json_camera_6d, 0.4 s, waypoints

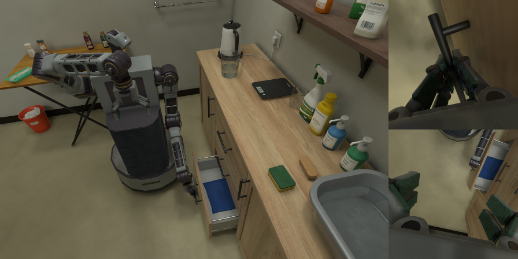R -253 -61 923, 5 72 70, 98 -16 9, 112. L 4 449 1553, 31 65 69, 93 -35 -9, 10. Camera 1578, -6 -72 -69
{"right": {"position": [-0.253, -0.061, 0.923], "rotation": [-0.182, -0.678, 0.713, 0.982, -0.164, 0.094], "gripper": 0.112}, "left": {"position": [0.004, 0.449, 1.553], "rotation": [-0.178, -0.671, 0.720, 0.932, -0.349, -0.094], "gripper": 0.010}}

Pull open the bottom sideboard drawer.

{"right": {"position": [-0.253, -0.061, 0.923], "rotation": [-0.182, -0.677, 0.713, 0.982, -0.165, 0.093], "gripper": 0.112}, "left": {"position": [-0.069, 0.461, 1.548], "rotation": [-0.179, -0.670, 0.720, 0.954, -0.298, -0.040], "gripper": 0.000}}
